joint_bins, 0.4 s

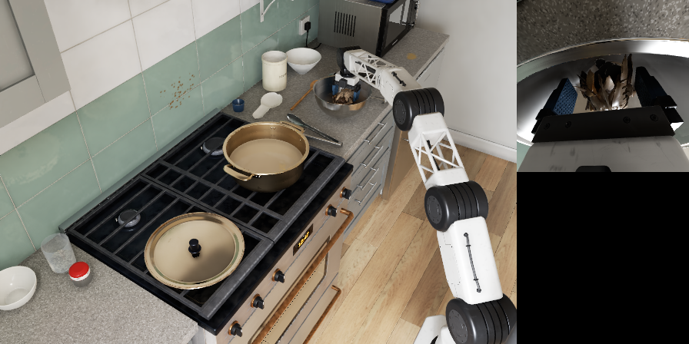R joints 44 49 8 49 0 75 48, 874 -812 70, 0 0 -100, -100 2 0, 94. Camera 65 1016 1285, 44 -62 -65, -82 -57 -2

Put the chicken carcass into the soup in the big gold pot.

128 128 129 129 128 126 128 255
